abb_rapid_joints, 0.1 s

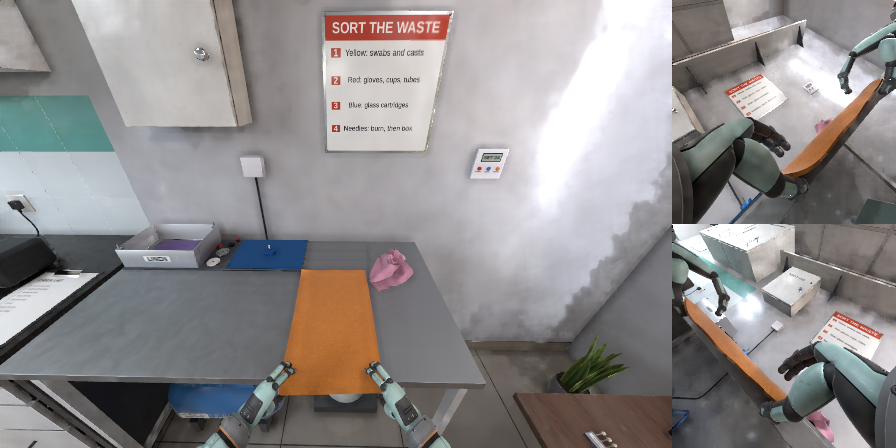R joints -12 19 -28 109 -30 6 37, 384 -79 7, 69 43 -58, 50 31 81, 42, tips 13 11 105, 18 67 106, 3 66 105. L joints -16 19 -19 110 -59 15 63, 380 125 8, 70 -42 -58, -50 30 -81, 41, tips 13 -12 105, 18 -65 105, 4 -65 105. Torso joints 330. Base. Head 1 27. Camera 106 2 596, 87 2 -50, 2 -100 0
T_ROB_R: MoveAbsJ [-11.8,19.3,-28.3,109.0,-29.9,6.3,37.1], vmax, fine, tool0;
T_ROB_R: g_MoveTo 42.4;
T_ROB_R: Set_thumb [12.9,11.5,104.7];
T_ROB_R: Set_index [17.6,66.7,105.5];
T_ROB_R: Set_middle [3.3,66.2,105.5];
T_ROB_L: MoveAbsJ [-16.3,18.8,-19.4,110.3,-59.0,14.9,62.8], vmax, fine, tool0;
T_ROB_L: g_MoveTo 40.8;
T_ROB_L: Set_thumb [12.6,-11.5,104.9];
T_ROB_L: Set_index [17.7,-64.6,105.4];
T_ROB_L: Set_middle [3.5,-65.1,105.5];
Set_torso [330.4];
Set_base [0.0,0.0,0.0];
Set_head [1.4,27.1];

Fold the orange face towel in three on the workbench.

T_ROB_R: MoveAbsJ [-11.8,20.8,-28.9,111.8,-28.9,3.6,38.4], vmax, fine, tool0;
T_ROB_R: g_MoveTo 36.8;
T_ROB_R: Set_thumb [12.9,13.5,104.7];
T_ROB_R: Set_index [17.6,63.7,105.5];
T_ROB_R: Set_middle [3.3,62.2,105.5];
T_ROB_L: MoveAbsJ [-16.2,21.3,-20.6,113.1,-58.5,11.8,65.6], vmax, fine, tool0;
T_ROB_L: g_MoveTo 29.3;
T_ROB_L: Set_thumb [12.6,-20.5,104.9];
T_ROB_L: Set_index [17.7,-59.6,105.4];
T_ROB_L: Set_middle [3.5,-60.1,105.5];
Set_base [0.0,0.1,0.0];
Set_head [1.5,27.2];
